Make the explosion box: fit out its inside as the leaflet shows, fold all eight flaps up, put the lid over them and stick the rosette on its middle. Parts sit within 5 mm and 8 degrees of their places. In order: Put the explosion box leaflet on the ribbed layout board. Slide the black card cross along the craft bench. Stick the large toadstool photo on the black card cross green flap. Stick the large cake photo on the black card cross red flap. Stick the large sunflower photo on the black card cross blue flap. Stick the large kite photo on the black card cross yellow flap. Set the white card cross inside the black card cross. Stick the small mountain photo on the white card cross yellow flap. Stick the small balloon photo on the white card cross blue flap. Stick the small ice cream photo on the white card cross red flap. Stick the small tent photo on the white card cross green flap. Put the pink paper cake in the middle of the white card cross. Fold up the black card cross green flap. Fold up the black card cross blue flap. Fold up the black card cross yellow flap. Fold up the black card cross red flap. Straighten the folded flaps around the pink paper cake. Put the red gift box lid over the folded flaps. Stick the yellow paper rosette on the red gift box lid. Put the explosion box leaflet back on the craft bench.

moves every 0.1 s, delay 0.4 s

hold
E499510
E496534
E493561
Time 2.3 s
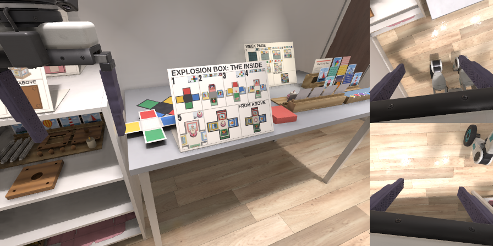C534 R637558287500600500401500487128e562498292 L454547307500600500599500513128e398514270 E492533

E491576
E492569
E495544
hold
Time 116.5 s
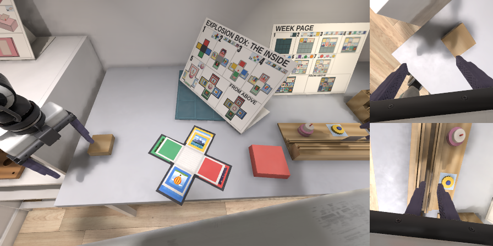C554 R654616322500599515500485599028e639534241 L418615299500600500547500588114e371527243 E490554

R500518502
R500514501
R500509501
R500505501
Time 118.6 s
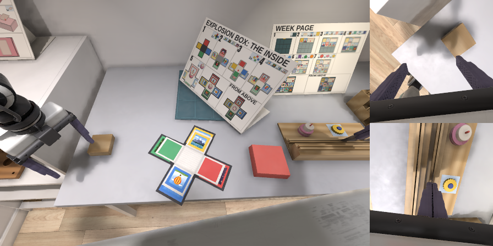C554 R655623323500599515499485599000e638535243 L418615299500600500547500588114e371527243 E490554

R435496492500480501500e500499495
R435500491500480501500e500500502
R435501492500481501500e500500507
R434502492501481502500e501501512
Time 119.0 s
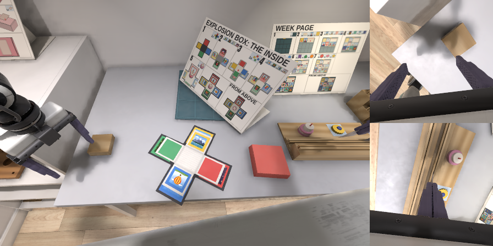C554 R640611320498599516482484597000e639534235 L418615299500600500547500588114e371527243 E490554

R434504492501480502500e500502518
R435505492500480502500
R436505493500481502500
R436505493500481502500
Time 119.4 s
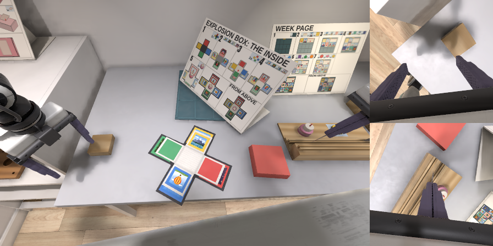C554 R612610316494599516455483588000e639534235 L418615299500600500547500588114e371527243 E490554

R436506492501481502500
R436508492501481501500
R435509492500483501500e481505555
R436510493500490501500e473505558
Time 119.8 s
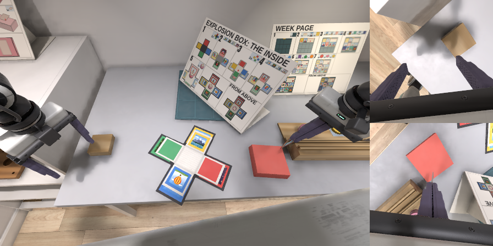C554 R584612313488598514431481570000e638535245 L418615299500600500547500588114e371527243 E490554

R438511494e465507558
R438513493
R438514494500500501500
R444515495
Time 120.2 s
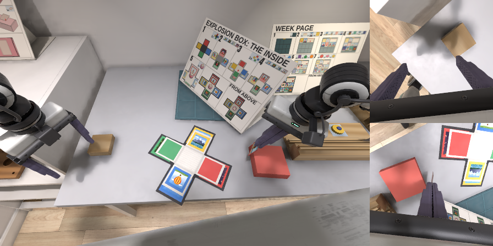C554 R556615310483598510415480549000e632537267 L418615299500600500547500588114e371527243 E490554

R453516497
R468516498
R482515498
R493509499
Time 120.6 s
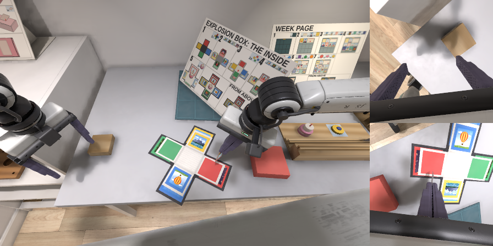C554 R528621307483598510414480546000e614542292 L418615299500600500547500588114e371527243 E490554

R498503499
R500500500500500501500
hold
R501500500
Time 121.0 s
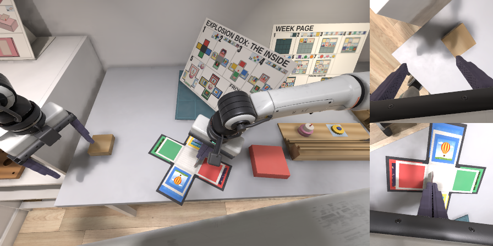C554 R513628305483598510414480546000e599548302 L418615299500600500547500588114e371527243 E490554

R503502498
R505503495
R509503494
R513504493e510496494
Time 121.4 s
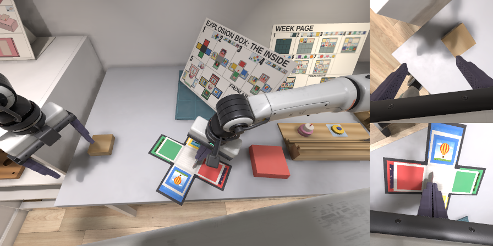C554 R513628305482598510414479546000e599549301 L418615299500600500547500588114e371527243 E490554

R516505492e514498491
R517506492e516500489
R515506492
R510507494
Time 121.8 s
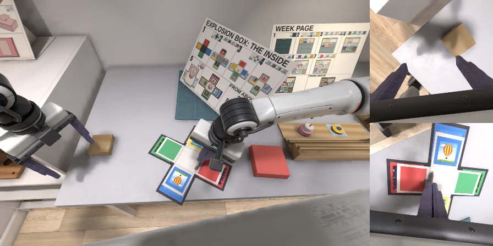C554 R515629303482598510414479546000e601549300 L418615299500600500547500588114e371527243 E490554

R507507496
R505507497
hold
hold
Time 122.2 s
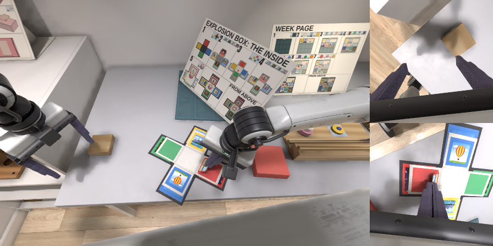C554 R522632300481598510414479546000e607549296 L418615299500600500547500588114e371527243 E490554

hold
R501498500
R501496500
R502499500
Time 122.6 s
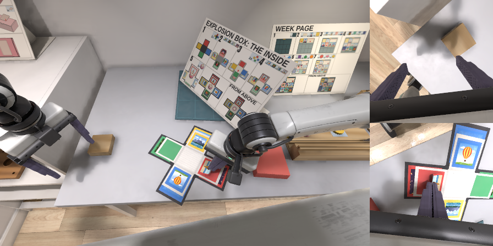C554 R524635299482598510414479546000e609550294 L418615299500600500547500588114e371527243 E490554

R502503499
R502504499
hold
hold
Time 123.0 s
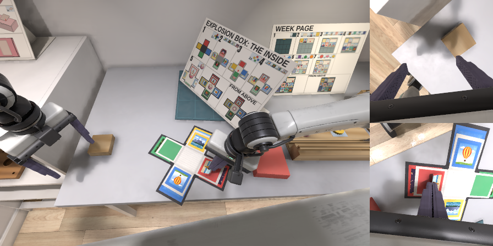C554 R524634299482598510414479546000e610549294 L418615299500600500547500588114e371527243 E490554

hold
R500501500
R501502500
R501505500
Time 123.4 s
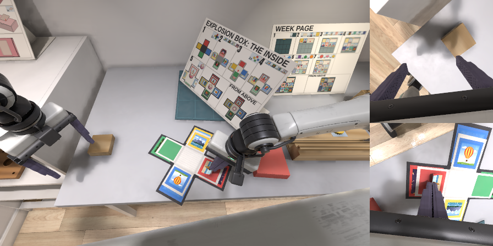C554 R525635298482598510414479546000e610550293 L418615299500600500547500588114e371527243 E490554

R502508499
R502510499
R502509499
R501508500
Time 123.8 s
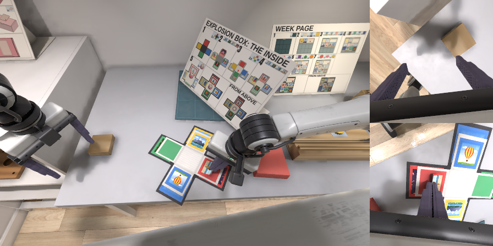C554 R525635298482598510414479546000e610550293 L418615299500600500547500588114e371527243 E490554

R500507500
hold
hold
R500502499
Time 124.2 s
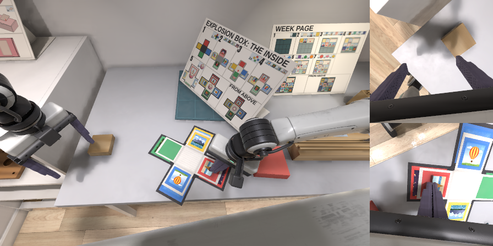C554 R526639298482598510414479546000e610551293 L418615299500600500547500588114e371527243 E490554

R500499499
R500498498
R500499497500500499514
R500502498498500497506
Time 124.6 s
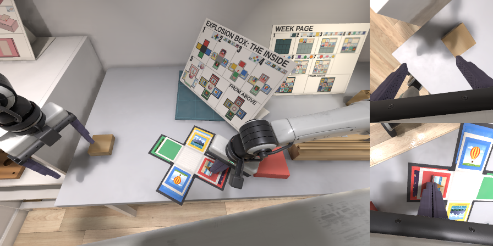C554 R526639298481598510414479546000e611552293 L418615299500600500547500588114e371527244 E490554

R500506499496500494500
R500507501495500490500
R500505501493500486500
R499503501492500485500
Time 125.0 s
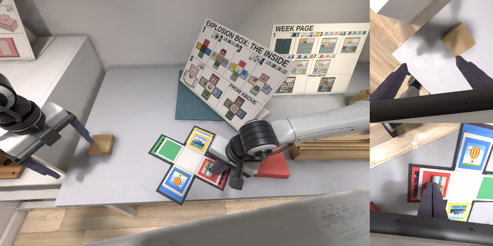C554 R526639297483598510414480546000e610552293 L418615299500600500547500588114e371527243 E490554

R500503500493500487520
R502503499496500492500
R504503498
R505503497
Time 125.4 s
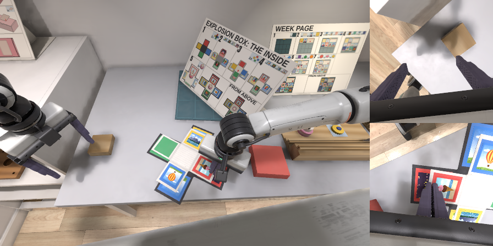C554 R526641297499600501412499547002e601553300 L418615299500600500547500588114e371527243 E490554

R505503497
hold
hold
hold
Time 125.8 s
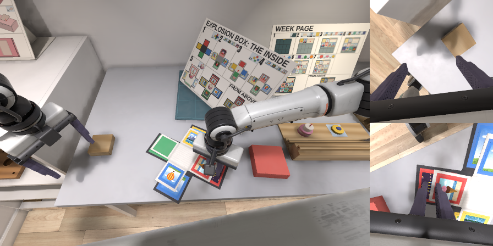C554 R527641297509599496412510547023e592553304 L418615299500600500547500588114e371527244 E490554

R502497499
R504490499499501499505
R512481502499510500500
R523478503500520500500
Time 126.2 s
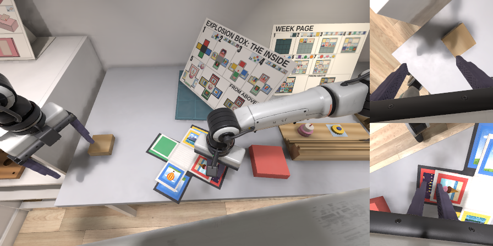C554 R527641297508600496412509547023e594553303 L418615299500600500547500588114e371527243 E490554

R531481504500528500500e534484482
R536485505499532499500
R538488505499533499500
R538490505500533500500
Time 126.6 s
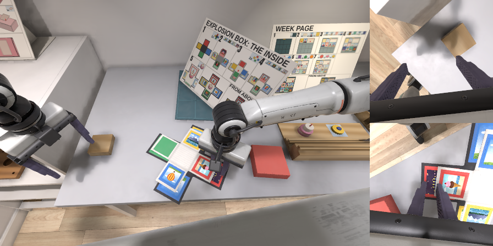C554 R532635297508599494418510556024e597550302 L418615299500600500547500588114e371527243 E490554

R539491505500533500500
R540492506499532499500
R540492506499532499500
R539493507500533500500
